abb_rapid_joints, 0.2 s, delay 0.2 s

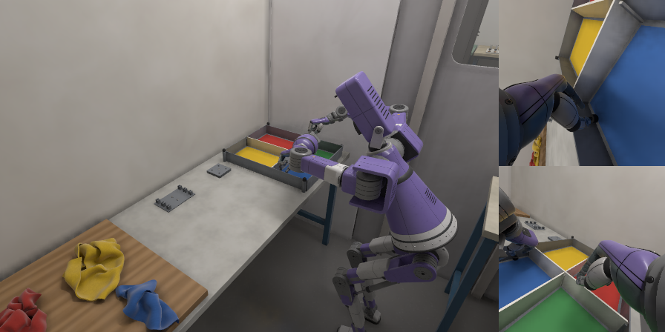R joints 163 83 -135 100 -50 32 156, 550 -329 952, 20 39 -90, 88 33 34, 0, tips 14 43 124, 17 52 125, 7 45 63, -10 43 55. L joints 119 -6 -98 74 45 -102 66, 571 -55 857, 2 55 -84, -100 3 0, 11, tips 15 -28 124, 15 -65 125, 6 -43 74, -10 -40 66. Torso joints 330. Base. Camera -117 1202 1760, 50 -69 -52, -82 -58 -2
T_ROB_R: MoveAbsJ [162.5,82.9,-134.7,100.1,-50.0,31.8,155.7], vmax, fine, tool0;
T_ROB_R: g_MoveTo 0.0;
T_ROB_R: Set_thumb [14.1,42.8,123.7];
T_ROB_R: Set_index [17.3,51.5,125.3];
T_ROB_R: Set_middle [6.7,44.8,62.6];
T_ROB_R: Set_ring [-9.9,42.8,55.3];
T_ROB_L: MoveAbsJ [119.2,-6.0,-97.7,74.4,44.8,-102.4,65.6], vmax, fine, tool0;
T_ROB_L: g_MoveTo 10.8;
T_ROB_L: Set_thumb [14.8,-28.3,124.2];
T_ROB_L: Set_index [15.1,-64.7,124.8];
T_ROB_L: Set_middle [6.3,-43.5,74.5];
T_ROB_L: Set_ring [-9.8,-40.3,66.4];
Set_torso [330.0];
Set_base [0.0,0.0,0.0];

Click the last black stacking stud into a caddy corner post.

T_ROB_R: Set_thumb [17.0,58.1,117.6];
T_ROB_R: Set_index [19.8,34.5,117.6];
T_ROB_R: Set_middle [6.7,44.8,62.5];
T_ROB_R: Set_ring [-9.9,42.9,55.2];
T_ROB_L: MoveAbsJ [118.7,-5.0,-98.0,75.5,44.3,-102.2,66.0], vmax, fine, tool0;
T_ROB_L: g_MoveTo 10.0;
T_ROB_L: Set_thumb [14.9,-29.2,124.3];
T_ROB_L: Set_index [15.1,-64.0,125.1];
T_ROB_L: Set_middle [5.4,-43.4,74.2];
T_ROB_L: Set_ring [-9.8,-40.3,66.6];
